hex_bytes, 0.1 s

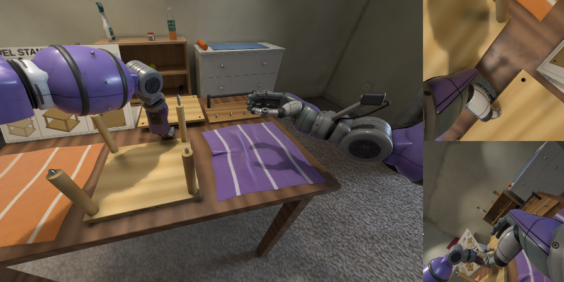R 105 170 341, -100 0 5, 5 0 100, 47, tips 15 16 124, 21 77 126, 4 78 126, -13 78 122. L -174 316 483, 4 55 84, 3 -84 54, 22, tips 15 -28 124, 21 -65 125, 4 -66 125, -12 -67 122. Base. Head -12 40. Camera 350, 0 64 77, 100 0 0

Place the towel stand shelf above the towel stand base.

80080080080080080082B80080080080080080080080080080080080080E819820800800800C35800800800800800800800800800800800800800800800800800
